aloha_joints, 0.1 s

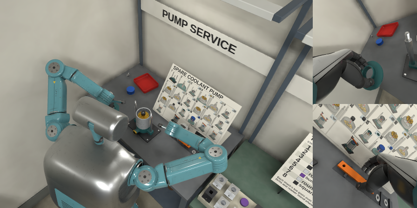R joints 121 52 -119 128 -129 75 -79, 509 -230 46, 0 0 -100, 96 -27 0, 42, tips 14 18 124, 24 75 125, 6 75 125. L joints 140 36 -105 137 91 -102 136, 413 179 174, 1 1 -100, -75 -66 -1, 40, tips 15 -18 124, 23 -73 125, 6 -73 125. Torso joints 200. Base. Camera -255 -453 1240, 58 30 -76, 48 -88 3
[2.450, 0.621, -1.833, 2.386, 1.580, -1.773, 2.366, 0.42, 0.015, -0.018, 0.124, 0.023, -0.073, 0.125, 0.006, -0.073, 0.125, 2.105, 0.906, -2.069, 2.238, -2.252, 1.317, -1.382, 0.44, 0.014, 0.018, 0.124, 0.024, 0.075, 0.125, 0.006, 0.075, 0.125, 0.200, 0.000, 0.000, 0.000]

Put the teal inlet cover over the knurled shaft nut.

[2.486, 0.505, -1.739, 2.326, 1.668, -1.755, 2.323, 0.27, 0.016, -0.034, 0.121, 0.023, -0.066, 0.124, 0.006, -0.066, 0.123, 2.104, 0.905, -2.069, 2.237, -2.253, 1.316, -1.381, 0.43, 0.015, 0.018, 0.124, 0.024, 0.075, 0.125, 0.006, 0.074, 0.125, 0.201, 0.000, 0.000, 0.000]
